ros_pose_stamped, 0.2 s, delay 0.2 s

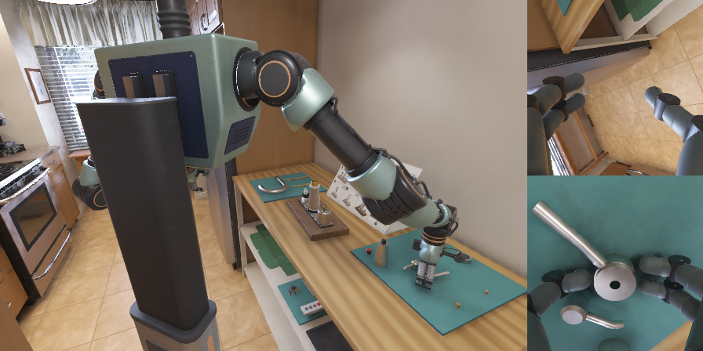R 338 -601 872, 0 0 -100, -98 18 0, 42, tips 0 -30 129, 12 29 130, -12 29 131. L 458 327 1035, 69 13 -72, -71 -8 -70, 60, tips 0 39 145, 12 -38 147, -12 -38 146. Base. Camera -434 -426 1498, 84 40 -37, 42 -91 -5
right_pose: {position: {x: 0.3381, y: -0.6007, z: 0.8723}, orientation: {x: -0.641, y: 0.767, z: -0.001, w: 0.000}}
right_gripper: {position: 0.0419}
right_thumb: {thumb_x: 0.0000, thumb_y: -0.0301, thumb_z: 0.1294}
right_index: {index_x: 0.0115, index_y: 0.0291, index_z: 0.1302}
right_middle: {middle_x: -0.0115, middle_y: 0.0287, middle_z: 0.1306}
left_pose: {position: {x: 0.4585, y: 0.3266, z: 1.0353}, orientation: {x: -0.697, y: 0.610, z: -0.234, w: 0.295}}
left_gripper: {position: 0.0602}
left_thumb: {thumb_x: 0.0000, thumb_y: 0.0391, thumb_z: 0.1453}
left_index: {index_x: 0.0115, index_y: -0.0380, index_z: 0.1468}
left_middle: {middle_x: -0.0115, middle_y: -0.0384, middle_z: 0.1464}
base: {forward: 0.0000, left: 0.0000, turn_left: 0.000}

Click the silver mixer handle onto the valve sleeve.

right_pose: {position: {x: 0.3382, y: -0.6007, z: 0.8723}, orientation: {x: -0.641, y: 0.767, z: -0.001, w: 0.000}}
right_gripper: {position: 0.0312}
right_thumb: {thumb_x: 0.0000, thumb_y: -0.0241, thumb_z: 0.1294}
right_index: {index_x: 0.0115, index_y: 0.0241, index_z: 0.1302}
right_middle: {middle_x: -0.0115, middle_y: 0.0237, middle_z: 0.1306}
left_pose: {position: {x: 0.4586, y: 0.3265, z: 1.0353}, orientation: {x: -0.697, y: 0.610, z: -0.234, w: 0.295}}
left_thumb: {thumb_x: 0.0000, thumb_y: 0.0394, thumb_z: 0.1453}
left_index: {index_x: 0.0115, index_y: -0.0383, index_z: 0.1467}
left_middle: {middle_x: -0.0115, middle_y: -0.0383, middle_z: 0.1464}
